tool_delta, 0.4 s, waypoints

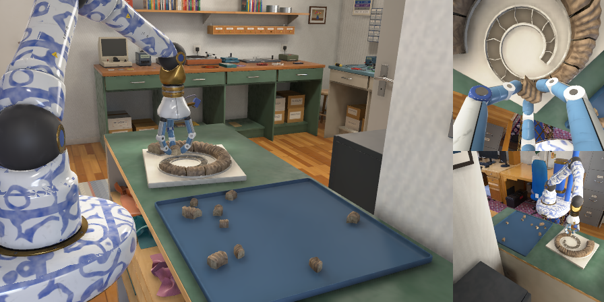R -139 359 1091, 0 100 0, 35 0 -94, 27, tips 0 -20 146, 19 11 146, -19 11 147. Base. Camera 441, 1 32 95, 100 -2 0

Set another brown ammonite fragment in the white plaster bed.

R477467508500500501486t500503499i491498497m508497497 B500500500
